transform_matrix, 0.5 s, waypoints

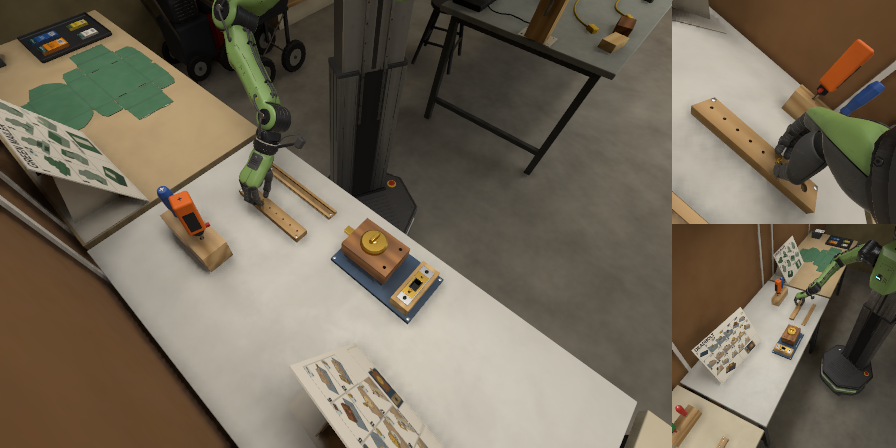R 312 -484 42, 3 -4 -100, 61 -79 5, 14, tips 15 33 124, 24 61 126, 7 61 125, -10 40 66. Base. Camera 928 -480 806, -51 18 -84, 32 95 1
matrix: 0.790 0.612 0.030 0.312 0.613 -0.789 -0.043 -0.484 -0.003 0.052 -0.999 0.042; gripper: 0.014; thumb: 0.015 0.033 0.124; index: 0.024 0.061 0.126; middle: 0.007 0.061 0.125; ring: -0.010 0.040 0.066
base: 0.000 0.000 0.000

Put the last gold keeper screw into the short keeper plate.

matrix: 0.752 0.658 0.032 0.311 0.659 -0.751 -0.041 -0.484 -0.003 0.052 -0.999 0.038; middle: 0.007 0.062 0.125; ring: -0.010 0.040 0.065
base: 0.000 0.000 -0.001
